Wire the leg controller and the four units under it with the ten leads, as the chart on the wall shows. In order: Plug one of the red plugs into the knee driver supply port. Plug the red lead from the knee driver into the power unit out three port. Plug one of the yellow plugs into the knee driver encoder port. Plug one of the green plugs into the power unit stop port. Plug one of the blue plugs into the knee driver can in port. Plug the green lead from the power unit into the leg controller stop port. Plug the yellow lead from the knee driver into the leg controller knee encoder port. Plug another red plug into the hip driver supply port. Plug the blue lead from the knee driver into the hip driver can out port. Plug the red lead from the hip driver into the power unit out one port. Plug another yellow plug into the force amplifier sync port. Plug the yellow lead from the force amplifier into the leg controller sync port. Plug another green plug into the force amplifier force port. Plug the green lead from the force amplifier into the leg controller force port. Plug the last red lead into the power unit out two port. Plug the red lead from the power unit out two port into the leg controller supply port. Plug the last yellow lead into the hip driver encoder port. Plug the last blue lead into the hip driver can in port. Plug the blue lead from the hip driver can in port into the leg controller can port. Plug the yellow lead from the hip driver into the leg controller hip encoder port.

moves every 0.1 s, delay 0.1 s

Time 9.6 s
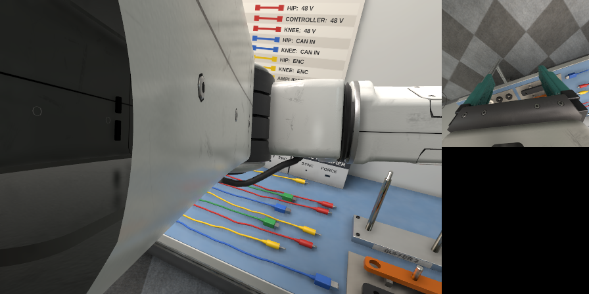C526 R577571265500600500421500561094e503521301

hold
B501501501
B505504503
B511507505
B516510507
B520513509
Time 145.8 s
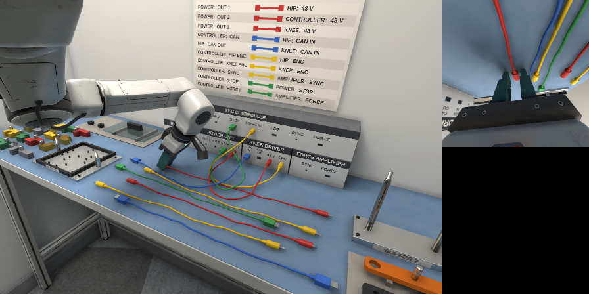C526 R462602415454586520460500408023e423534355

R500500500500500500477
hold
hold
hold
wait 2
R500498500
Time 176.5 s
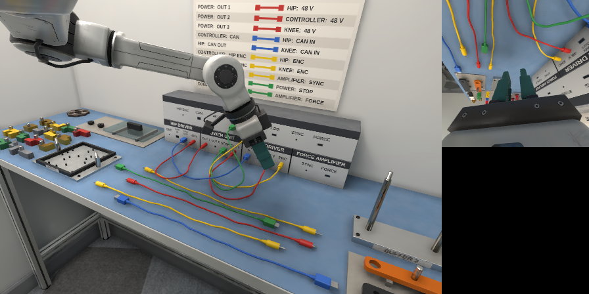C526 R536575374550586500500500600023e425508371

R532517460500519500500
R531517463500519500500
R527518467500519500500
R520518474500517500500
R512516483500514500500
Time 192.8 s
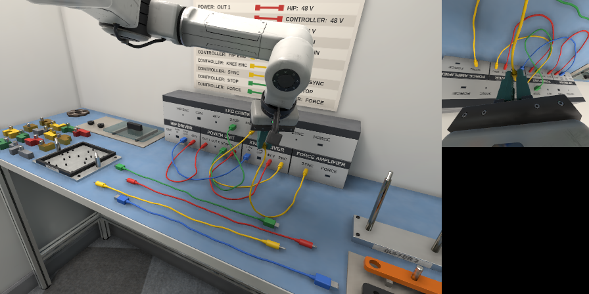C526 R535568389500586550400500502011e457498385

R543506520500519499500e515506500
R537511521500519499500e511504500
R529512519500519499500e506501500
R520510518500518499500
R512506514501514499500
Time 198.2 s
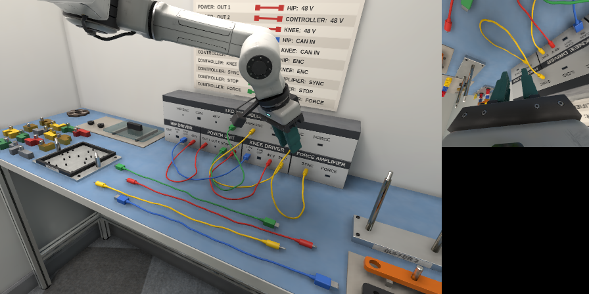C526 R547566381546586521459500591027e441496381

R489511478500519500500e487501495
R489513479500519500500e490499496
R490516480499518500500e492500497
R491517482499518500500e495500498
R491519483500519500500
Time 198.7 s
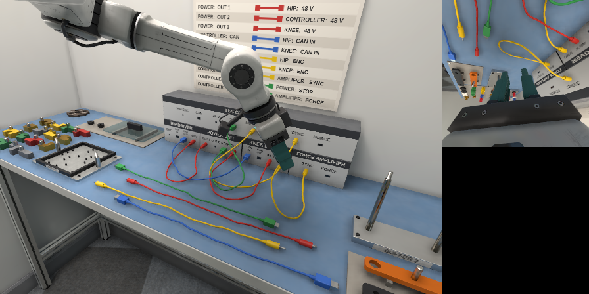C526 R542572370550586504491500600027e434498378

R491519483500519500500
R491519483500518500500
R491519483500518500500
R491520484500519500500
R491520485500518500500
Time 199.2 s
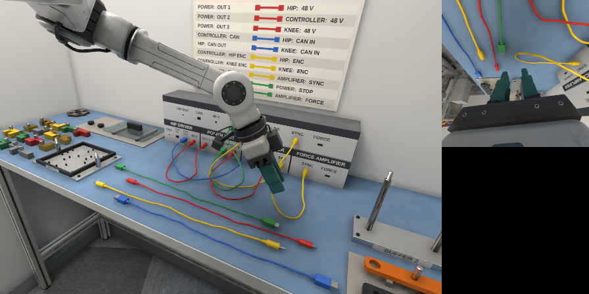C526 R538582361549586488524500597027e433500377

R493518488500515500500e503510499
R495513491500510500500e503506500
R498506496
hold
hold
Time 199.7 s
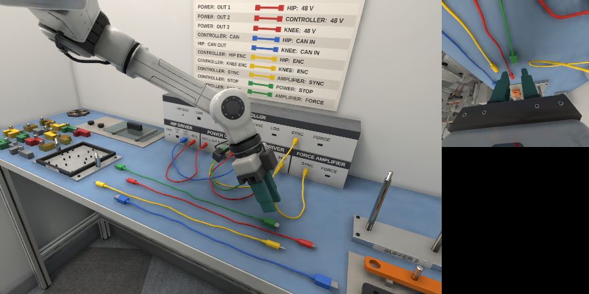C526 R535590355545586477545500589027e434504377

R500510500500501500497
R500520501
R499524501500501500500
R499522501500501500500
R499517501500501500500
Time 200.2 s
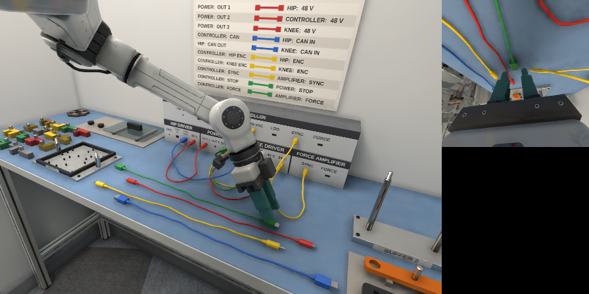C526 R535597356545586476546500589027e435509376

R500511500500501500500
R500505500
R500502500
hold
hold
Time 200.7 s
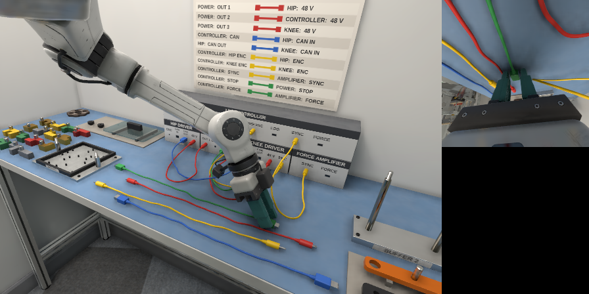C526 R535602356544586476547500588024e435513374

R500500500500500500476
hold
hold
hold
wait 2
R500498499
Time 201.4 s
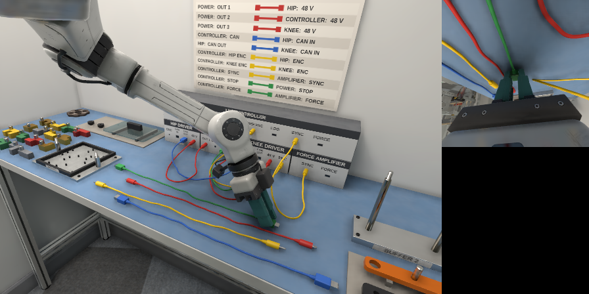C526 R535602356545586476547500588016e435513374

R501490499e502490504
R504481501500498500500e502484506
R514475502500492500500e508481509
R524472503500486500500e515484510
R531473504500482500500
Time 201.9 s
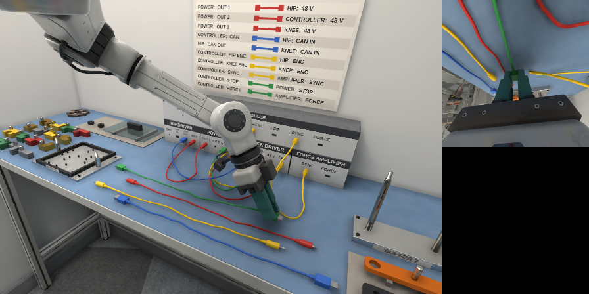C526 R537596356545586478543500590016e437508377

R533475505500480500500
R534477507500480500500
R535478509500480500500
R535480512500479500500
R535482514500479500500
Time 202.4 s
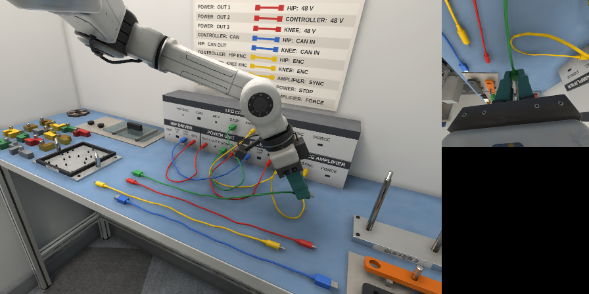C526 R554583360550586494510501599016e448505381

R534483517501479500500
R533483518501480500500
R533484518500480499500e534501502
R533486520500479499500e534498502
R533488522500479500500
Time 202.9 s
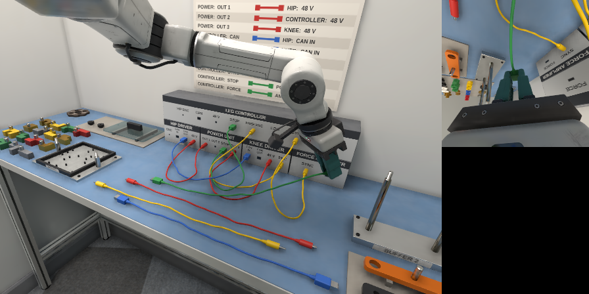C526 R571574369549586513474501597016e464508384

R531493524501480500500
R522507525501480500500
R512521524500480499500
R501531520500480499500e512518493
R495536516501480500500
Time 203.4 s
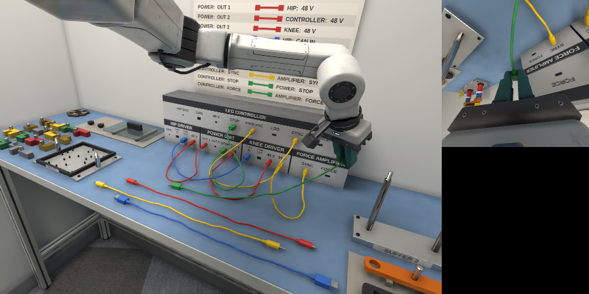C526 R584575382541586530441501580016e480511383

R491538513501479500500
R490537512500480500500
R493529512500481500500
R496520512500483500500
R500510510500489500500e511504496
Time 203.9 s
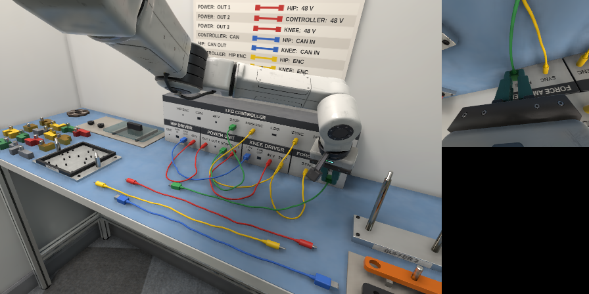C526 R580593390528586542416501554016e484523378

R502503508500495500500
hold
hold
hold
R501500501
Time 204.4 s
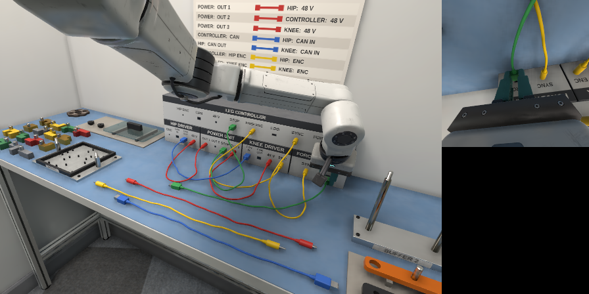C526 R581596393524586545411501545016e487524377

R502500503
R503500504
R502500504
R502499504
R503500506
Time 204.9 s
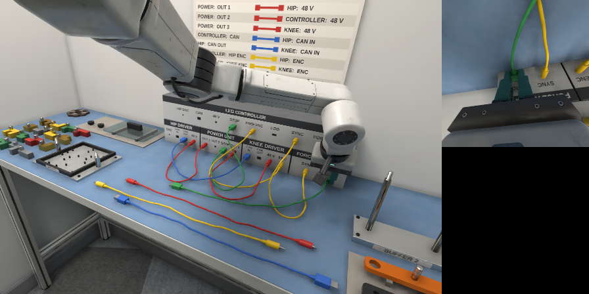C526 R581596395524586545411501545016e488524377

R504500507
R505500509501500500500
R505500510
R506500510
R504500507
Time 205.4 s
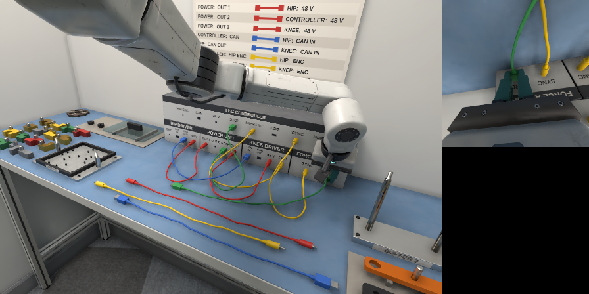C526 R582596396522587544411500545016e489523376

R504500506
R502500503
R500500500
R499500499
hold
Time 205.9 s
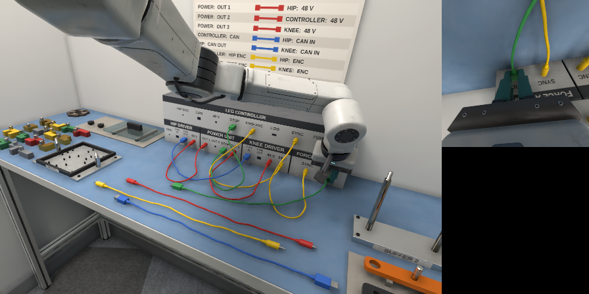C526 R582596396523586545411500545016e489523376

hold
hold
hold
R500500499500500500511
hold
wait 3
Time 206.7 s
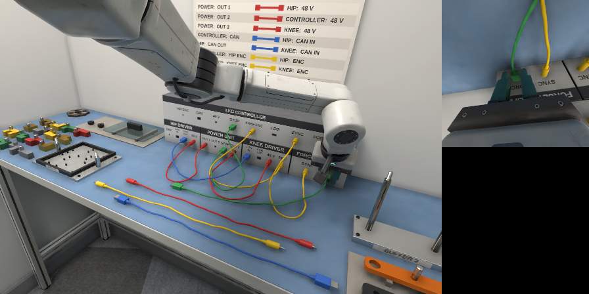C526 R582596396523586546411500545027e488524376

hold
R499494499500499500500
R497486497500498500500
R489479493500495500500e494490506
R477476488500489500500
R466476483500484500500
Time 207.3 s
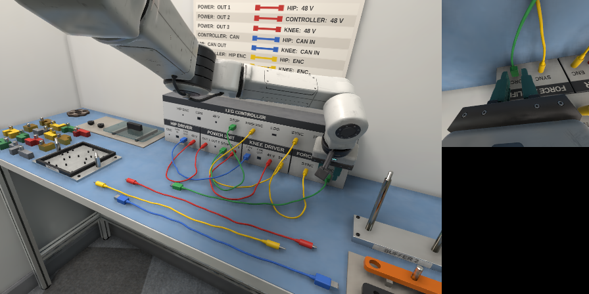C526 R580591395522586546409500542027e487522378

R461478481500481500500
R458480480500480500500e483500503
R457481480500480501500e484500502
R455483483500480501500e482502501
R453486487499480501500e479502501
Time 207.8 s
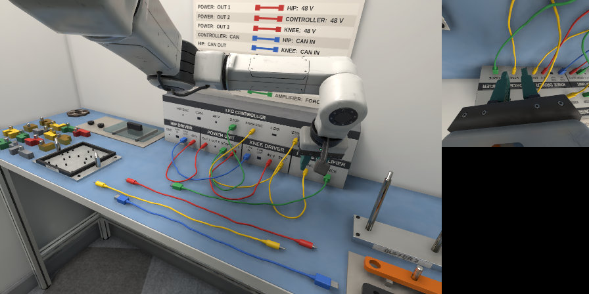C526 R561580384507586551401501512027e478521379

R451489492499480501500e478490506
R449492497500480501500e478474511
R448495503500480501500e477466512
R448498507500480500500e475463511
R449500509500480500500e474465508
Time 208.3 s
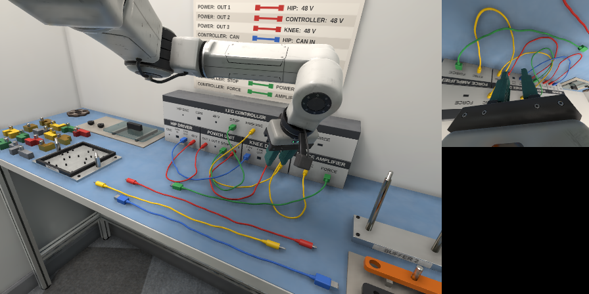C526 R536575380489586550403501477027e466513382

R449500510499480501500e469473504
R449500510499480501500e468476501
R449500509500480500500e465484497
R450499509500481500500e461491493
R450500509499481500500e458497489
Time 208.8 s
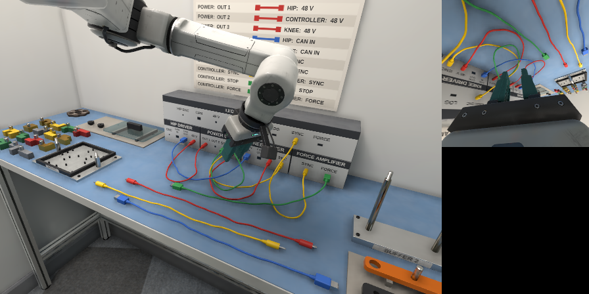C526 R509575384473586543417501445027e450499383

R450502509499481500500e459500486
R451506508500480500500e461501485
R456512507500480501500
R463519506500481501500
R473523503500483500500
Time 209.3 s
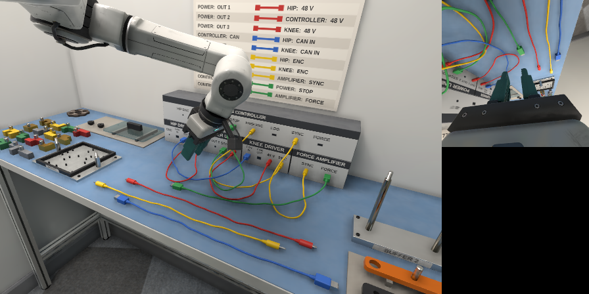C526 R484577388460586530441500419027e430499375

R482520502500485500500
R491513501500490500500
R496506500500495500500
hold
hold
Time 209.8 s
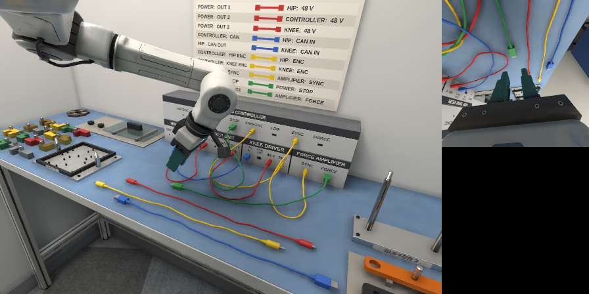C526 R475586388454587520460500408027e425507371

hold
R503509499
R506518498e509510502
R506523498500499500500e511512502
R505522498
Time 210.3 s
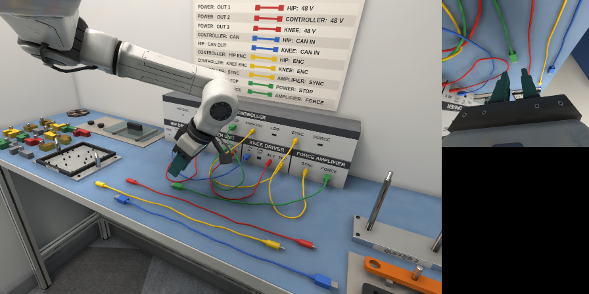C526 R477591388454586520460500408027e426509371

R503523499
R501522499500499500500
R500517500
R500511499
R500505499
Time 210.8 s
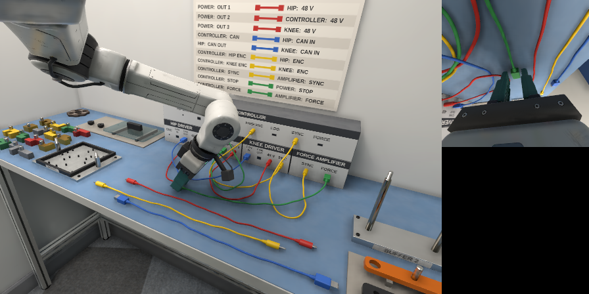C526 R478601388453586519462500407027e430516371

R500501500
hold
hold
hold
R500500500500500500473
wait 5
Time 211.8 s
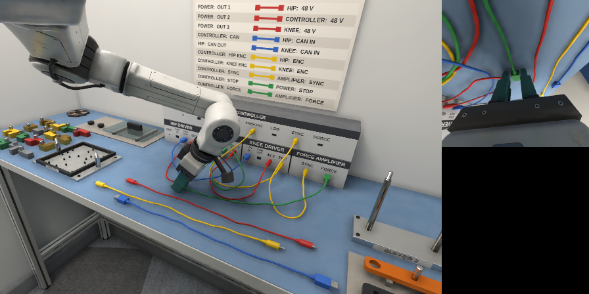C526 R478602388453586519462500408020e430517370

hold
hold
R500494500
R501485500500501500500
R507475500500505500500e500483507
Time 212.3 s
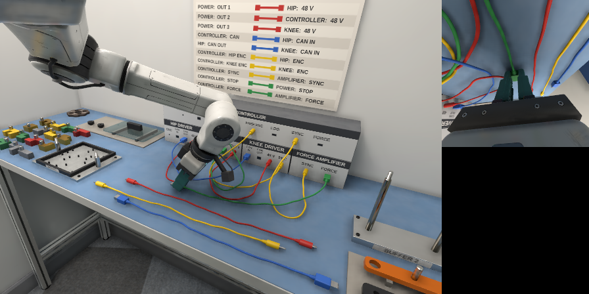C526 R478600388454586519462500408016e430516371

R515467500500511500500e506477511
R523463501500516500500e511475513
R527463501500518500500e515476513
R528463501500519500500e516476512
R528464501500519500500e516473512
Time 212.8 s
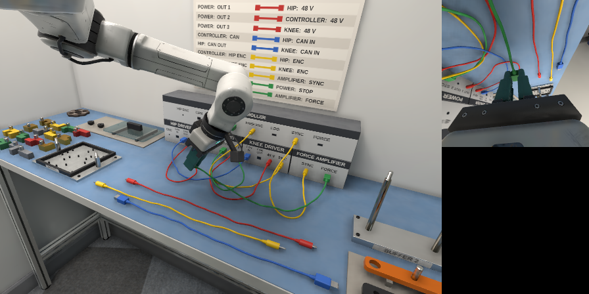C526 R488583389460586530441500419016e433505376

R530465501500519500500
R533467500500519500500
R536471500500518500500e520488508
R540478500500518500500
R543485500500519500500
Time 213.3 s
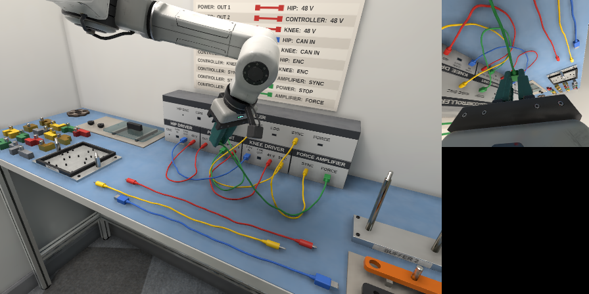C526 R505566389472587542417500444016e442494382

R545492500500519500500
R546498499500519500500e535495506
R548502499500519500500e533496506
R548503499501519500500e533498504
R547503499500519499500e529500502
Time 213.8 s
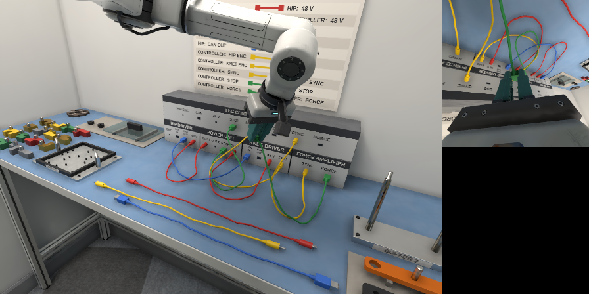C526 R529564390487586548403499475016e459492386

R547504498500519499500e528500501
R547504498500519499500e526507499
R547504499500519500500e525510498
R547506499500519500500e525507498
R544510502500519499500e523506497
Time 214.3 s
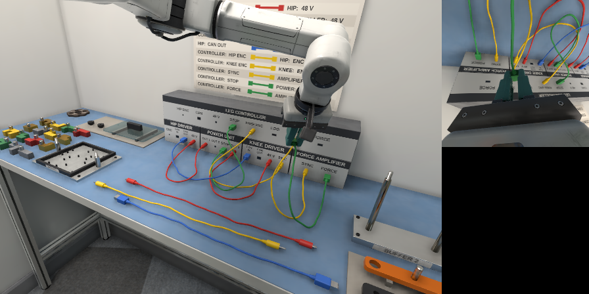C526 R554567390504587550400499509016e474494386

R540514506500519499500e518506497
R531515510500518499500
R522512512500518499500
R514507512500514499500
R508503510500508500500
